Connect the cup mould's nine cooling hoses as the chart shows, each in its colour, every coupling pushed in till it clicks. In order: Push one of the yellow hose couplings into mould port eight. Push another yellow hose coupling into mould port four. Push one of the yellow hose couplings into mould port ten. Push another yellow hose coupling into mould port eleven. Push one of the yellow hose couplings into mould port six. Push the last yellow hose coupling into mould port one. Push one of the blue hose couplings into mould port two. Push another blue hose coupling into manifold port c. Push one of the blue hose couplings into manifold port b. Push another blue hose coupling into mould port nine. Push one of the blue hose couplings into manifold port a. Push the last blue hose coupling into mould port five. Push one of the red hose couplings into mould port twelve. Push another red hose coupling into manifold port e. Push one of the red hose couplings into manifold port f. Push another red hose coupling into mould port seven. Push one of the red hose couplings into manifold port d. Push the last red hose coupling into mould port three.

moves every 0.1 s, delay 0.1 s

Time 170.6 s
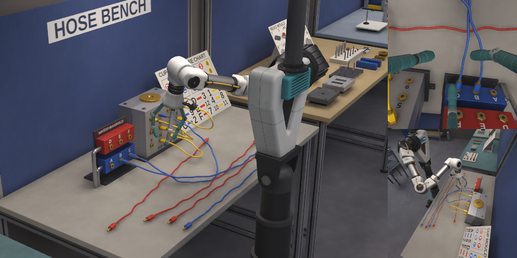C523 R479741796481598510416490446061t500463700i532518699m468518700e576697816

R566478528500519497500e561461525
R565482533500519498500
R562487538500519498500
R559490543500519498500
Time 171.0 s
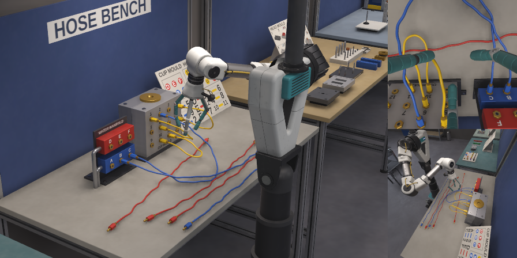C523 R499735806485598514407491464061t500463700i532518699m468518700e595686822

R557494547500519498500
R555496550500519499500
R554498551501519499500
R554499551501518500500
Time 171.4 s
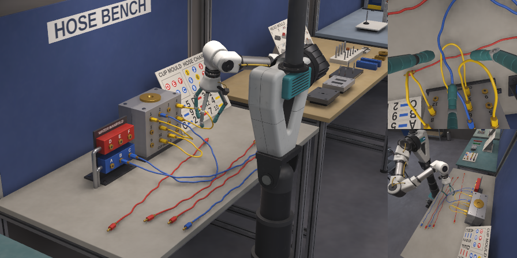C523 R517734821489598516402492483061t500463700i532518699m468518700e614678823

R554501551502519500500
R555505550502519500500
R555511548502519500500
R555518545502519500500
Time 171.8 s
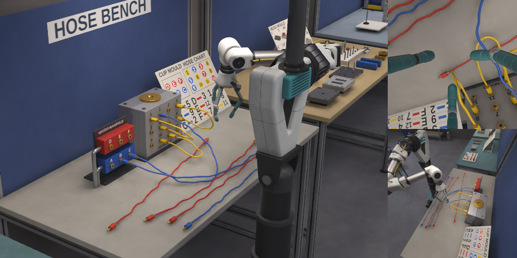C523 R533736837493598519400492503061t500463700i532518699m468518700e630667820

R554526541502519500500
R554533537503519500500
R553538534503519500500
R553541532503519501500
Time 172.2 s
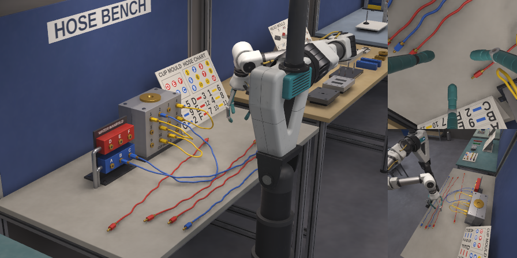C523 R550745850497597522403492522061t500463700i532518699m468518700e640658816

R553542531503519501500
R552543531503519501500
R550541529504518501500
R546538527504516501500
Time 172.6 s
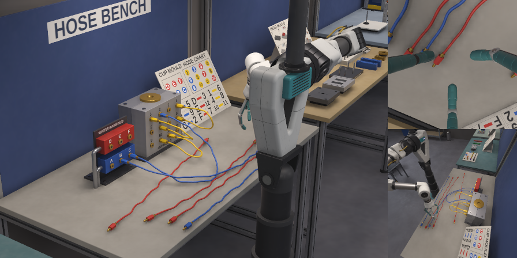C523 R566759860501597525409490541061t500463700i532518699m468518700e645652814

R539532522503513501500
R531524517502510501500
R519515510502507501500
hold
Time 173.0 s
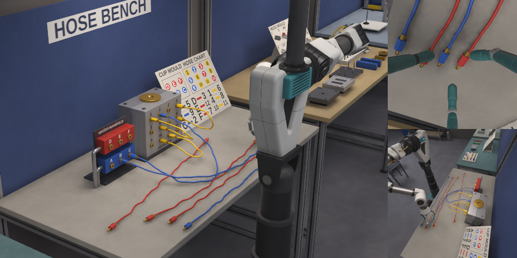C523 R576767866503596527415488552061t500463700i532518699m468518700e646651813

R504502501
hold
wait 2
R500504498500497500500t500503500i498499500m502499500
R499510498500493500500t500508500i493496500m507496500
